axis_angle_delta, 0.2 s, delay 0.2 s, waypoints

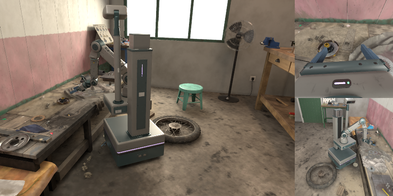R 401 456 97, 33 85 -41, 93 -36 1, 110. Base. Camera -1602 586 750, 85 -39 -35, -40 -91 3

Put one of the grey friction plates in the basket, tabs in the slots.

position: 3.1 -4.4 0.0; rotation: -0.45 0.24 -0.86 5.9
base: 0.0 0.0 0.0
